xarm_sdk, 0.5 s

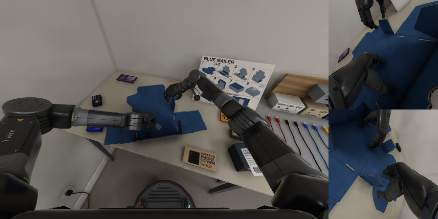R 613 -57 879, 33 6 -94, -16 99 0, 47, tips 15 16 124, 21 77 125, 4 78 125, -12 78 122, -27 80 109. L 451 84 817, 2 0 -100, -96 28 -2, 84, tips 15 3 124, 21 -96 125, 4 -96 125, -12 -96 122, -28 -97 106. Base. Head 0 49. Camera 78 0 1409, 65 0 -76, 0 -100 0
right.set_servo_cartesian([613.4, -57.5, 878.8, 179.9, 19.8, -170.7])
right.set_gripper_position(413)
right.move_thumb(14.6, 15.9, 124.0)
right.move_index(21.0, 77.3, 125.4)
right.move_middle(3.8, 77.9, 125.0)
right.move_ring(-12.5, 78.1, 121.9)
right.move_little(-27.3, 80.4, 109.2)
left.set_servo_cartesian([450.6, 84.1, 816.6, -179.0, 0.0, -106.2])
left.set_gripper_position(745)
left.move_thumb(14.9, 3.1, 124.5)
left.move_index(21.3, -96.0, 125.4)
left.move_middle(3.8, -96.1, 125.4)
left.move_ring(-12.3, -96.0, 121.8)
left.move_little(-27.7, -96.7, 106.3)
base.move(0.0, 0.0, 0.0)
head.move(-0.1, 48.6)

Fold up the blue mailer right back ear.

right.set_servo_cartesian([614.0, -56.7, 842.8, 179.9, 19.9, -170.7])
right.set_gripper_position(415)
right.move_thumb(14.6, 15.6, 124.1)
right.move_index(20.9, 77.2, 125.0)
right.move_middle(3.8, 78.1, 125.0)
right.move_ring(-12.5, 77.9, 121.9)
right.move_little(-27.2, 80.2, 109.3)
left.set_servo_cartesian([448.1, 85.9, 802.3, -179.5, -0.1, -105.6])
left.set_gripper_position(609)
left.move_thumb(20.1, -11.9, 126.1)
left.move_index(21.3, -96.1, 125.4)
left.move_middle(4.0, -94.4, 126.9)
left.move_little(-28.2, -96.6, 105.8)
base.move(0.0, -0.1, 0.0)
head.move(0.0, 48.6)
